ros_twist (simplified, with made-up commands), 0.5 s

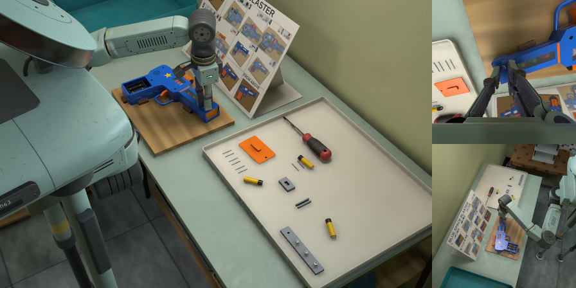R 602 152 76, 0 0 -100, 32 95 0, 14. Base. Camera -41 -734 1004, 43 56 -71, 78 -62 -3

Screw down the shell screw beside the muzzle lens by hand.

twist: {linear: {x: -0.005, y: 0.013, z: 0.000}, angular: {x: 0.00, y: 0.00, z: 2.11}}
gripper: {position: 0.014}
cmd_vel: {linear: {x: 0.000, y: 0.000}, angular: {z: 0.000}}
